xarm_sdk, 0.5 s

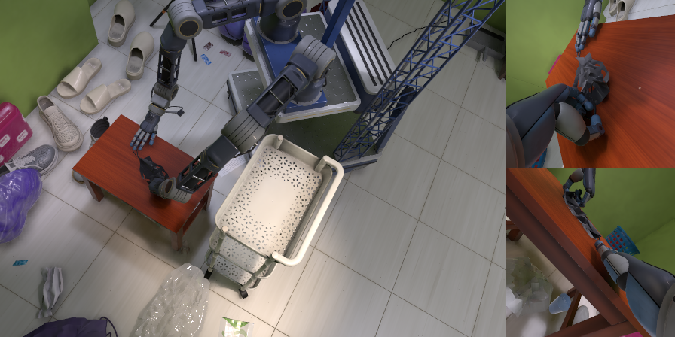R 740 67 313, 19 24 -95, 66 68 31, 25, tips 46 87 62, 23 121 81, 4 129 86, -15 122 82. L 736 312 347, -5 6 -100, -61 79 8, 5, tips 15 -26 90, 15 -51 90, 5 -36 62, -8 -34 56. Camera 794 877 1842, -25 -35 -90, -95 28 16
right.set_servo_cartesian([740.3, 66.9, 312.7, 162.0, -1.7, 136.3])
right.set_gripper_position(265)
right.move_thumb(46.2, 87.1, 62.3)
right.move_index(22.6, 120.9, 81.2)
right.move_middle(3.6, 128.8, 85.6)
right.move_ring(-14.7, 121.6, 81.6)
left.set_servo_cartesian([736.5, 312.1, 347.3, 175.3, -0.1, -142.3])
left.set_gripper_position(54)
left.move_thumb(14.7, -25.9, 90.4)
left.move_index(15.4, -50.8, 90.1)
left.move_middle(5.3, -36.4, 62.5)
left.move_ring(-8.3, -33.9, 56.0)

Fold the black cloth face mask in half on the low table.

right.set_servo_cartesian([737.2, 65.6, 306.1, 164.2, -2.1, 136.3])
right.set_gripper_position(108)
right.move_thumb(46.3, 87.0, 62.3)
right.move_index(22.6, 120.9, 81.3)
right.move_middle(2.6, 113.8, 98.7)
right.move_ring(-14.1, 120.4, 83.1)
left.set_servo_cartesian([736.1, 311.8, 346.5, 175.1, 0.0, -142.3])
left.set_gripper_position(0)
left.move_thumb(14.7, -31.8, 90.4)
left.move_index(15.3, -46.2, 91.9)
left.move_middle(5.3, -36.5, 62.7)
left.move_ring(-8.3, -33.9, 56.1)
